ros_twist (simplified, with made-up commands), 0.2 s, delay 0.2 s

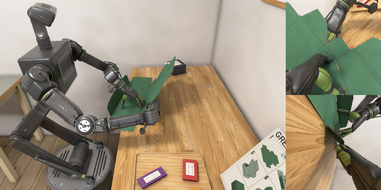R 643 -137 841, 67 46 -58, -53 85 6, 28, tips 55 104 74, 27 143 97, 4 150 106, -18 142 101, -40 123 85. L 458 -47 822, 0 1 -100, -100 10 0, 96, tips 15 12 123, 21 -105 124, 4 -107 126, -13 -107 122, -28 -104 102. Base. Camera 582 -1027 1543, -5 84 -55, 100 3 -5

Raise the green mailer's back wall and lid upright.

right_twist: {linear: {x: 0.000, y: 0.000, z: 0.000}, angular: {x: 0.00, y: 0.00, z: 0.00}}
right_gripper: {position: 0.028}
right_thumb: {thumb_x: 0.000, thumb_y: 0.000, thumb_z: 0.000}
right_index: {index_x: 0.000, index_y: 0.000, index_z: 0.000}
right_middle: {middle_x: 0.000, middle_y: 0.000, middle_z: 0.000}
right_ring: {ring_x: 0.000, ring_y: 0.000, ring_z: 0.000}
right_little: {little_x: 0.000, little_y: 0.000, little_z: 0.000}
left_twist: {linear: {x: 0.007, y: 0.000, z: -0.001}, angular: {x: 0.00, y: 0.00, z: 0.00}}
left_gripper: {position: 0.096}
left_thumb: {thumb_x: 0.000, thumb_y: 0.000, thumb_z: 0.000}
left_index: {index_x: 0.000, index_y: 0.000, index_z: 0.000}
left_middle: {middle_x: 0.000, middle_y: 0.000, middle_z: 0.000}
left_ring: {ring_x: 0.000, ring_y: 0.000, ring_z: 0.000}
left_little: {little_x: 0.000, little_y: 0.000, little_z: 0.000}
cmd_vel: {linear: {x: 0.000, y: 0.000}, angular: {z: 0.00}}
